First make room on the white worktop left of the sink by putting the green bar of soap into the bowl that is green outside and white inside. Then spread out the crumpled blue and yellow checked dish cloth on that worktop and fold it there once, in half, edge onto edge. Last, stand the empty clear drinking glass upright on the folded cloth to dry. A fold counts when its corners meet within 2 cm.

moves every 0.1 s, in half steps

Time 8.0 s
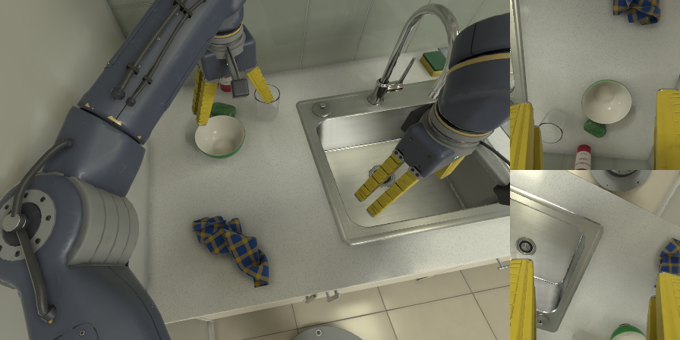C560 R551606307500600500411500454110e632555335 L480606353500600500408500462110e446566276

L500500500500500500460
L501504504502506500460
L500508510502516502460
L503516519503530505500
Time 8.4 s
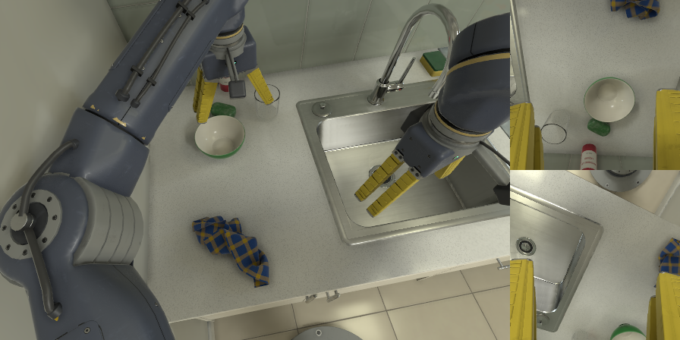C560 R551606307500600500411500454110e632555335 L480607354499600501406500467109e447567277

L504522527507542507500
L503526531509550510460
L502528535511556510460
L504528537511558510460
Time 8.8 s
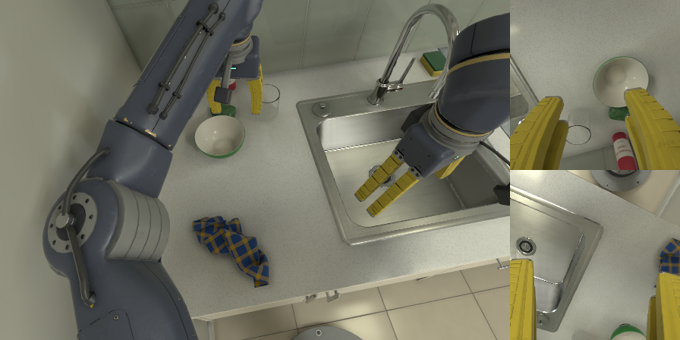C560 R551606307500600500411500454110e632555335 L480612361495600507400495503062e451575280

L504530537510558512460
L504530537510558512460e525552510
L504530539510558512465
L497530540510558516500
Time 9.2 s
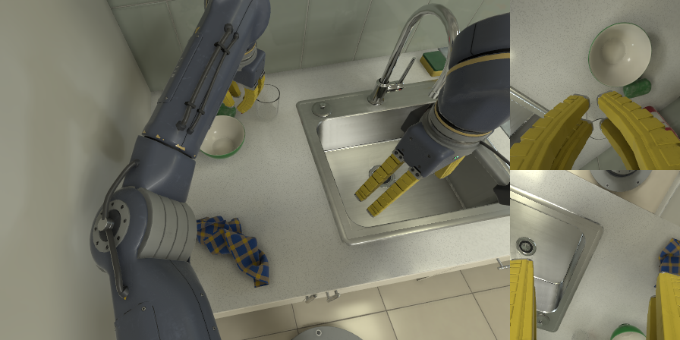C560 R551606307500600500411500454110e632555335 L481619370492598517414484549001e457586282

L495528540511558520500
L491528539510556522500
L487528540512554524500
L487528542512554526500
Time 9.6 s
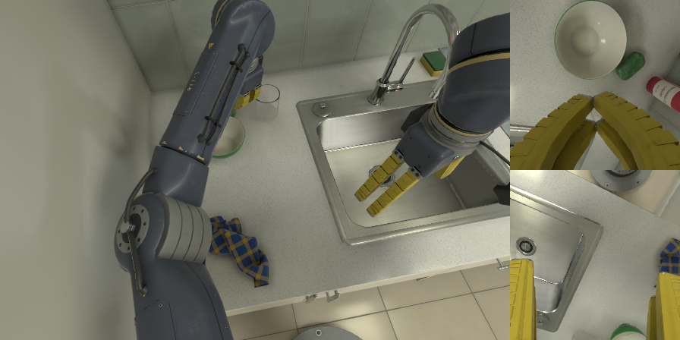C560 R551606307500600500411500454110e632555335 L479625379485595529445468577000e460592283

L485528542512554526500
L485528542512552526500
L485526542512552526500
L485526542511554528500
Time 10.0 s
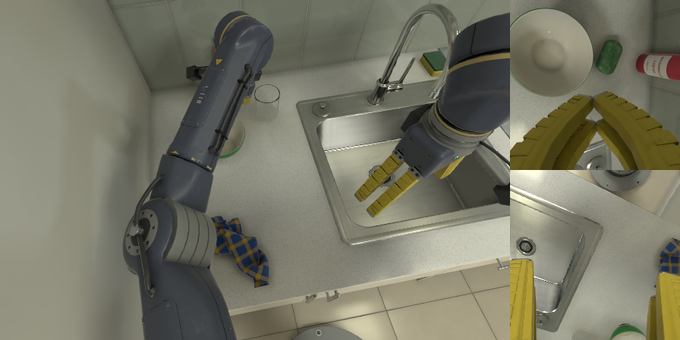C560 R551606307500600500411500454110e632555335 L475631388481589541487456589000e461596283

L485528542511554528500
L483528540509550530500
L482526535508548536500
L482526534506546539500
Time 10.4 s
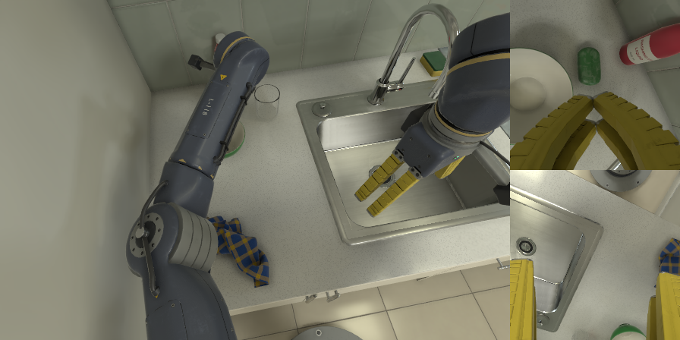C560 R551606307500600500411500454110e632555335 L472637395479583552526454585000e461599282

L478528533503544541500
L481528531503544541500
L481528531503544543500
L479528531503544543500
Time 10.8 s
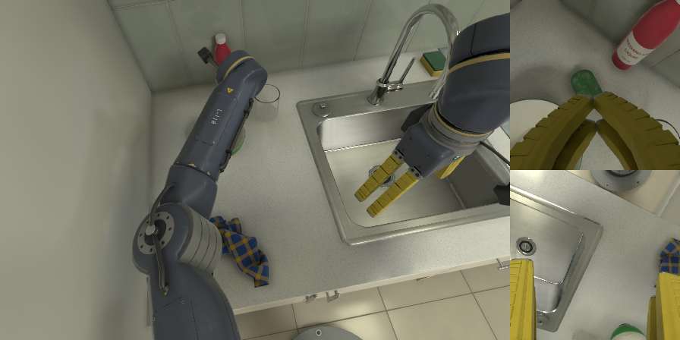C560 R551606307500600500411500454110e632555335 L467644403472574562568470567000e463601283

L481526531503544543500
L481526529503542543500
L483528530503542543500
L483526530503542543500
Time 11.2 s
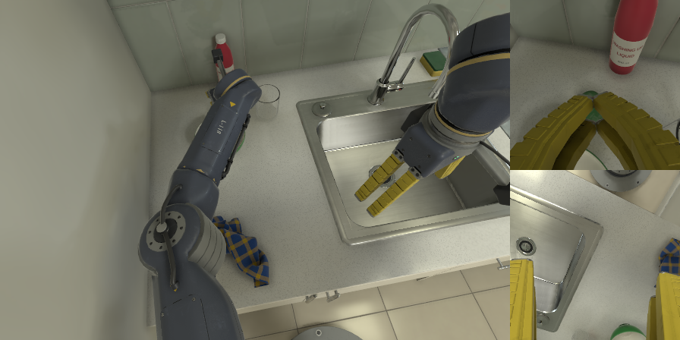C560 R551606307500600500411500454110e632555335 L464649408471565570589493544000e464603283

L483524528504540539500
L484520524503532533500
L487516518502524525500
L494508511502516514500
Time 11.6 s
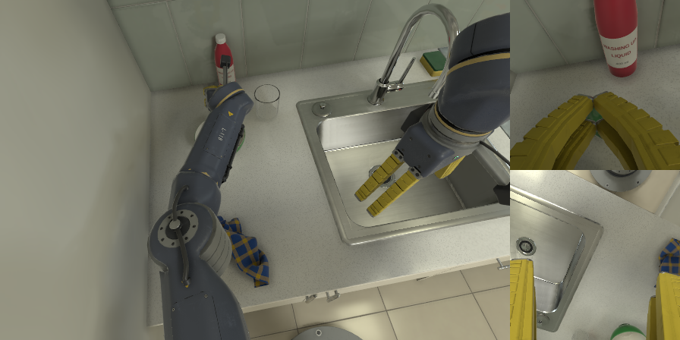C560 R551606307500600500411500454110e632555335 L460653413473558577596516521000e467604283

hold
hold
hold
L500504500
L500512502
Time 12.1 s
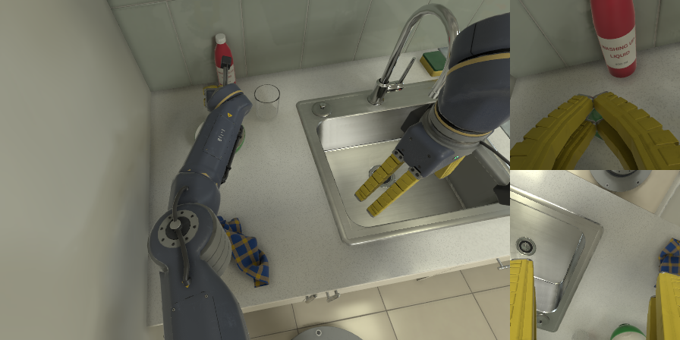C560 R551606307500600500411500454110e632555335 L460654414474557578597518519000e467604283

L501520504502502502500
L503524505
L501528504502502500500
L501530504504504501500
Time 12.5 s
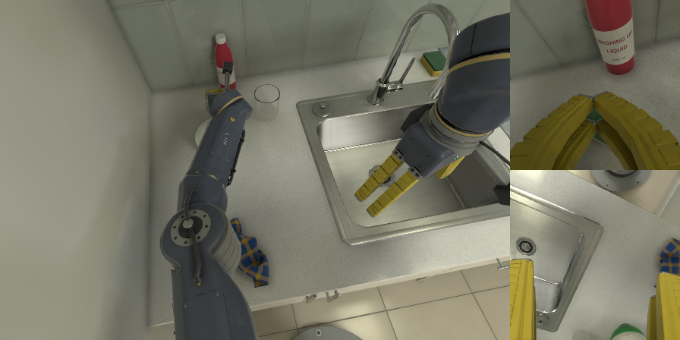C560 R551606307500600500411500454110e632555335 L460659415475556579597519517000e471607284

L501530504504504503500
L501526504
L503520505502502500500
L504516503
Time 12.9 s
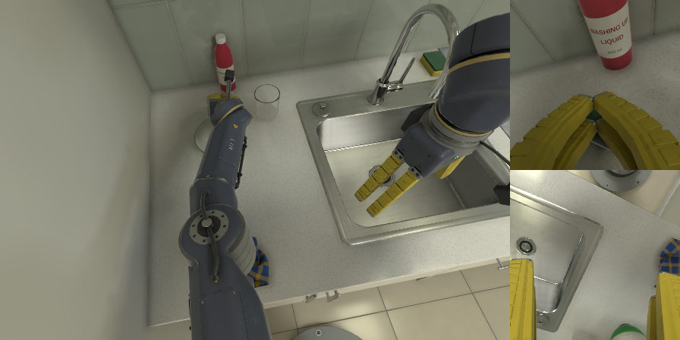C560 R551606307500600500411500454110e632555335 L461665416476554581597520515000e477610285

hold
L500502500
hold
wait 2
L500504500
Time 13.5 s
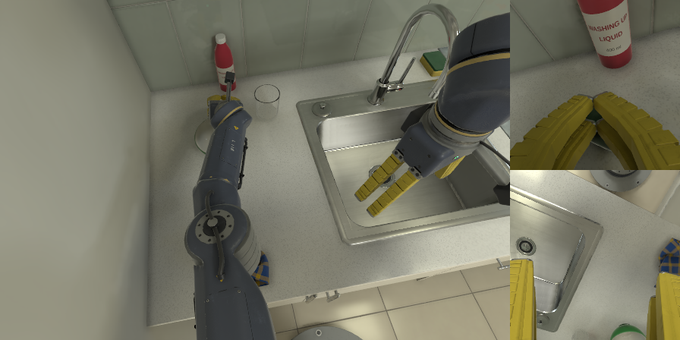C560 R551606307500600500411500454110e632555335 L461666416476554581597520515000e478610285

L500508500
L500512500
L500510500
L500512500
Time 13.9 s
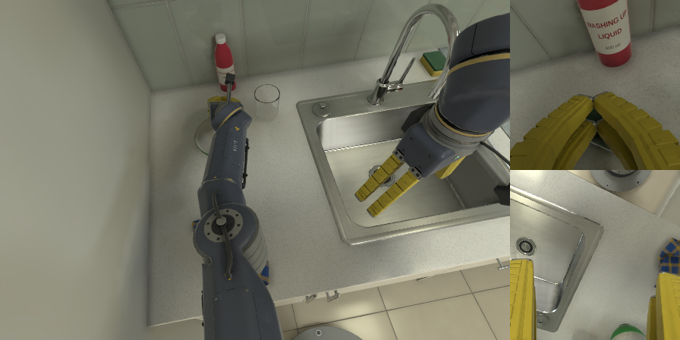C560 R551606307500600500411500454110e632555335 L461667416476553581597520515000e481611286

L500514500
L505512497498500502500
L507512495495500503500
L511510496493500503500
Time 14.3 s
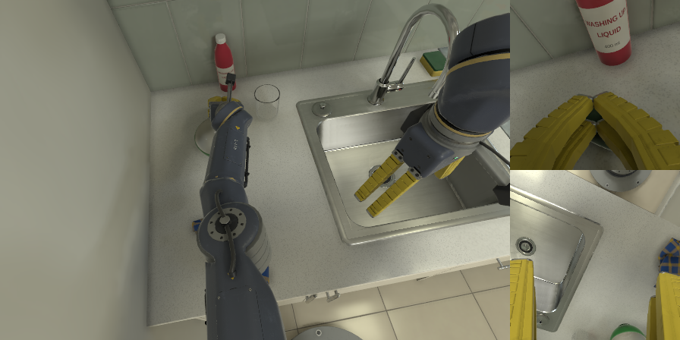C560 R551606307500600500411500454110e632555335 L461667416476554580597521515000e483610286

L517510495493500503500
L517510495493498503500
L509510495493498503500
L509512495
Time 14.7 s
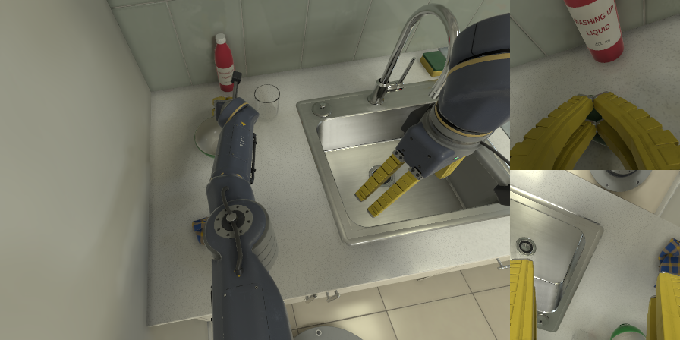C560 R551606307500600500411500454110e632555335 L464667415475558578596523514000e485609287

L505510497498500502500
hold
hold
L498512498498502502500
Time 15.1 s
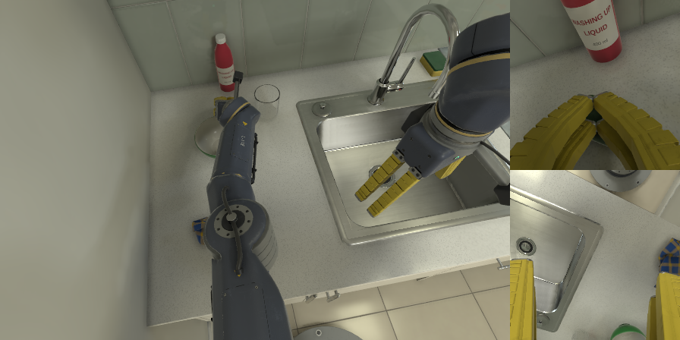C560 R551606307500600500411500454110e632555335 L465667415475558577596524514000e485609287

L505512495495508505500
L515510492490516511500
L520512489488524512500
L527512486486526514500
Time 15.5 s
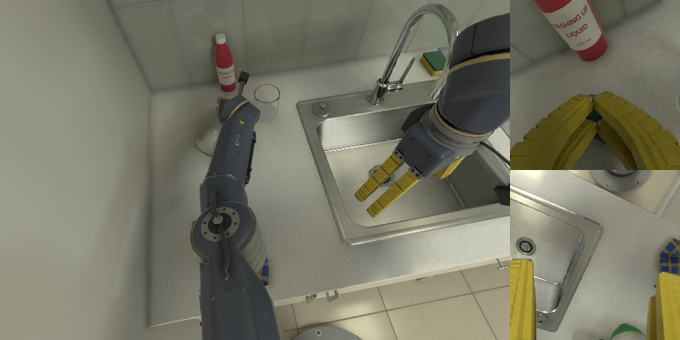C560 R551606307500600500411500454110e632555335 L469667414480562576595531499000e481609286

L527512482485524516500
L530512481485524516500
L530514477485522516500
L527514474487518516500
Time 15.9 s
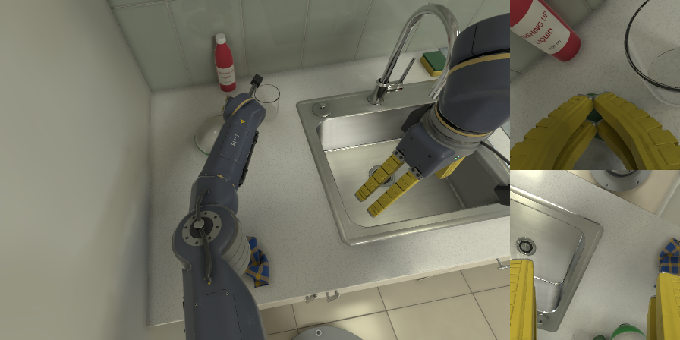C560 R551606307500600500411500454110e632555335 L475668410485567572589541481000e474609284

L529512470487516514500
L530512468490518512500
L532512467492520511500
L532512465494518509500
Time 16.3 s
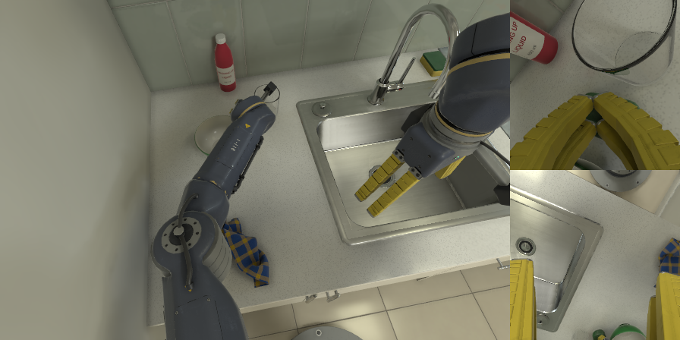C560 R551606307500600500411500454110e632555335 L481668404487570570583547468000e467609282

L533512471495514503500
L531512475496508497500
L526512478499502494500
L524512480499496492500
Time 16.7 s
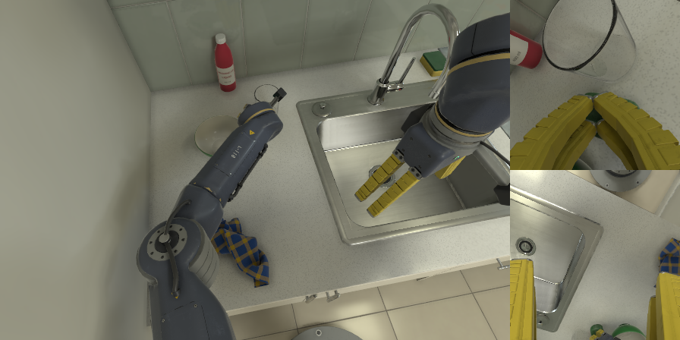C560 R551606307500600500411500454110e632555335 L488668399492572569581545463000e461609279

L521512481497492491500
L517510483497488491500
L508510489
hold
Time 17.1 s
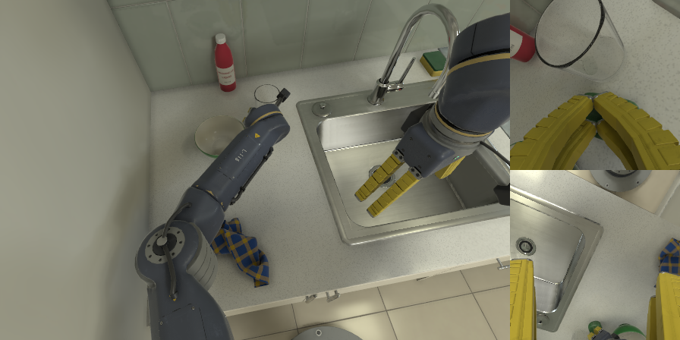C560 R551606307500600500411500454110e632555335 L491668396491573568585541467000e461610279

L500510498
hold
L501510496
L508512489498500500500
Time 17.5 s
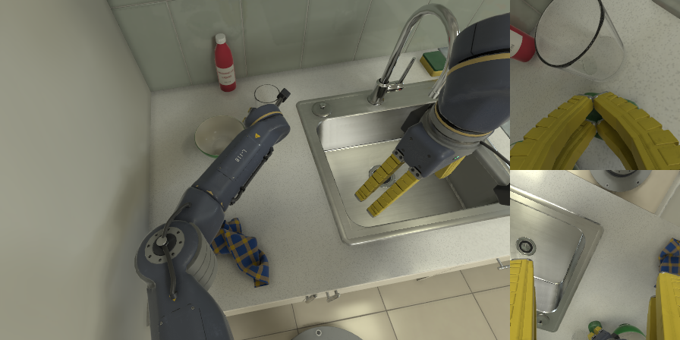C560 R551606307500600500411500454110e632555335 L492668396491573568585541467000e461611279

L515512482494500499500
L520510475492498499500
L525510470490498498500
L528512464490500498500
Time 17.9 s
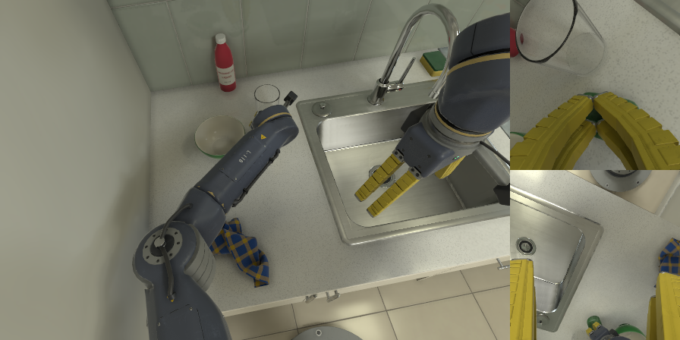C560 R551606307500600500411500454110e632555335 L497668390492577564586538465000e460610278

L528512464490500498500
L528512464488500498500
L528512468488500500500
L523512473492500501500
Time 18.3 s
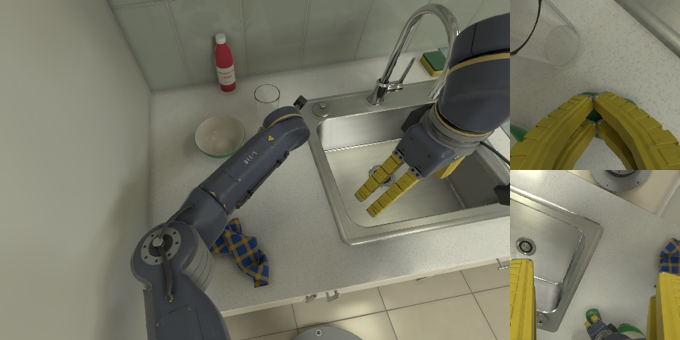C560 R551606307500600500411500454110e632555335 L503669383492581558586535462000e459610278

L520512477494500499500
hold
L503510494
L500510498498500500500
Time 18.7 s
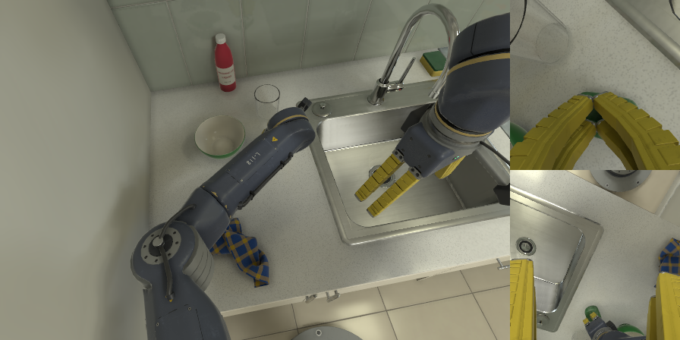C560 R551606307500600500411500454110e632555335 L505669381493582556586534462000e459610278

hold
hold
L500496500500498500500
L498492498498494498540
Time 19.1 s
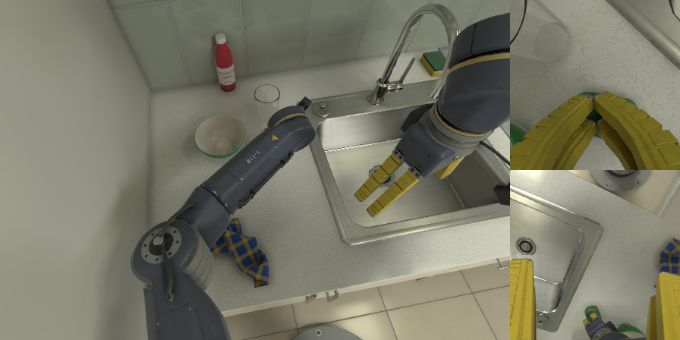C560 R551606307500600500411500454110e632555335 L505669381493583556586533462000e460610279

L498484498499486496540
L496480497497476493540
L498484500494464489540
L498492500492454485540
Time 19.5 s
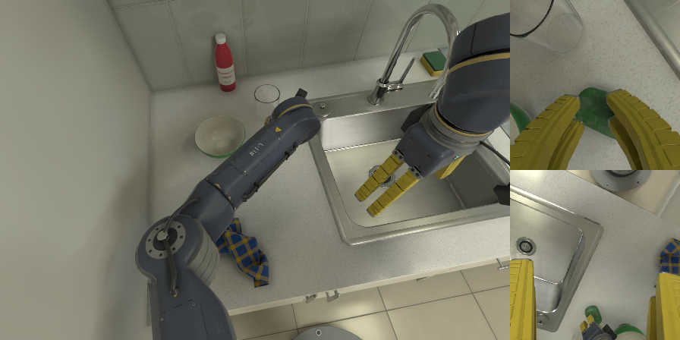C560 R551606307500600500411500454110e632555335 L505665381487585551595525481033e462608280

L498496498491446482540
L496500497489442482538
L498500498489442482500
L499500496491444482500
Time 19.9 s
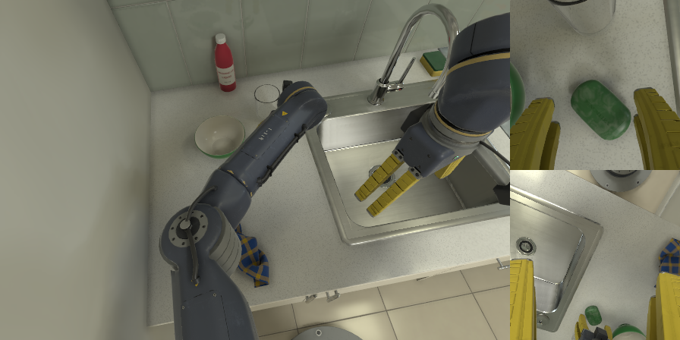C560 R551606307500600500411500454110e632555335 L504665381482590539598513516079e470606284

L497502495490444484500
L498502498490444484500
L500500498490446484500
L498500498490450484500
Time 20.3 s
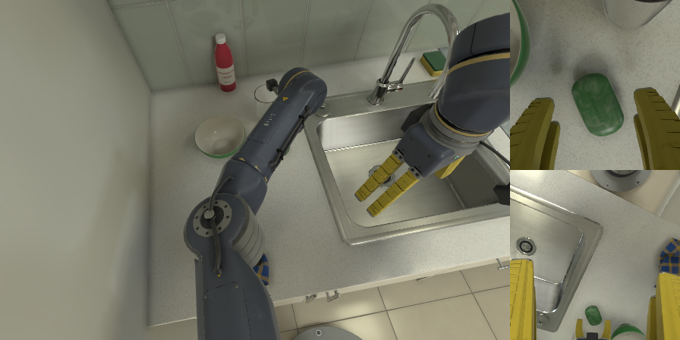C560 R551606307500600500411500454110e632555335 L504665380481595523581503558079e479604287

L498500498494462487500
L498500498495474491500
L498500500497486495500
hold
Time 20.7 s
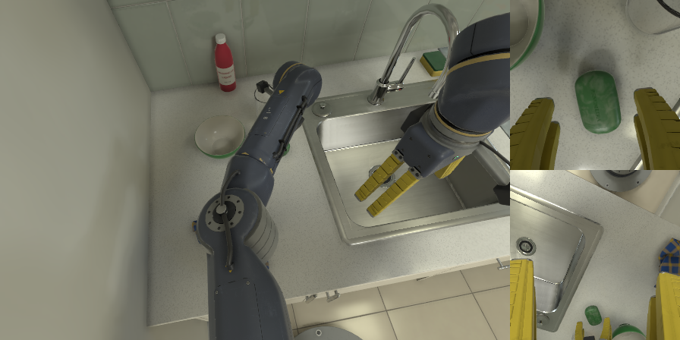C560 R551606307500600500411500454110e632555335 L503665379483597517570500571079e484603288

hold
hold
L498508500500496500500
L500518500500492500500
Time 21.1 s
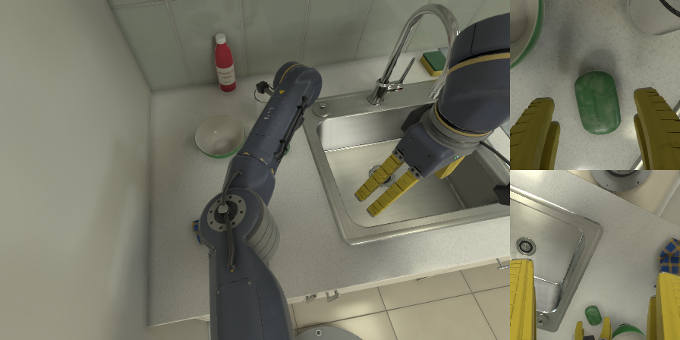C560 R551606307500600500411500454110e632555335 L503666379483597516569500573079e485603289

L502528500500492500500
L502534500500492500500
L500536498500492500500
L500534500500494500500
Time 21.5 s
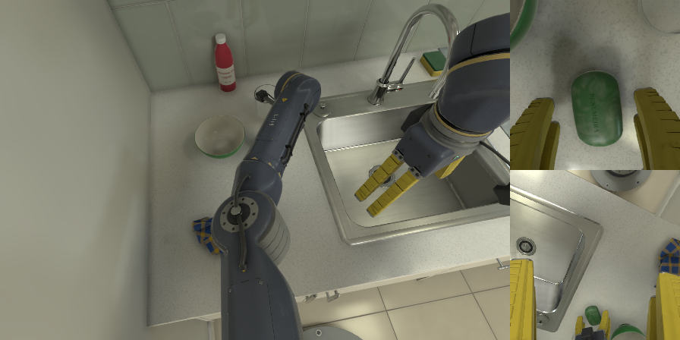C560 R551606307500600500411500454110e632555335 L504674379482597515564500577079e489606289

L500526500
L502518500
L500510500
hold
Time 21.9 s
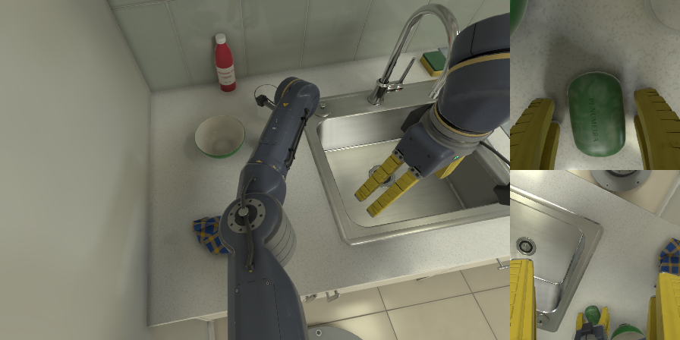C560 R551606307500600500411500454110e632555335 L504677379482597515564500577079e492607288

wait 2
L500502500
L500506500
L500508500
L500510500
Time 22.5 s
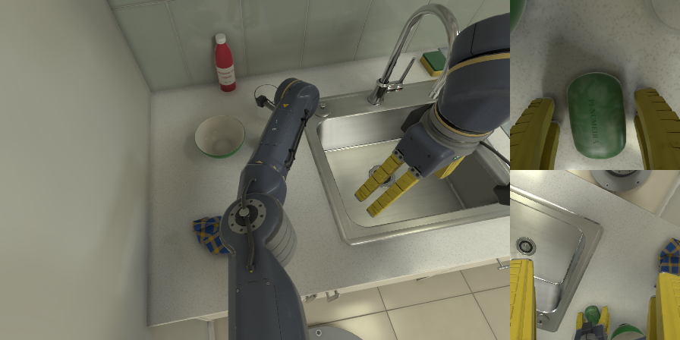C560 R551606307500600500411500454110e632555335 L503678380482597515564500577079e492607288

L500514500
L500500500
hold
hold
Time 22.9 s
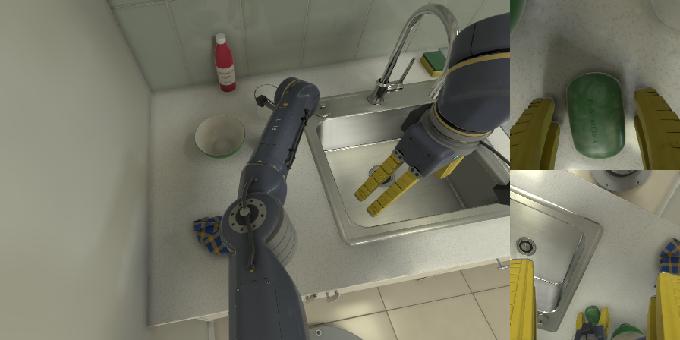C560 R551606307500600500411500454110e632555335 L504678380482597515564500577079e492607288

hold
hold
hold
L500498500
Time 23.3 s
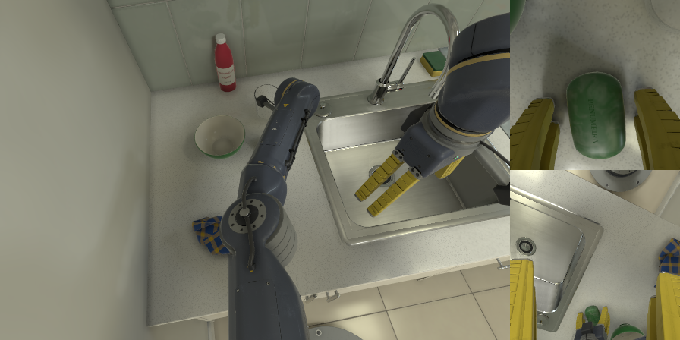C560 R551606307500600500411500454110e632555335 L504678380482597515564500577079e492607288

L500498500500500500490
L500498500500500500461
hold
hold
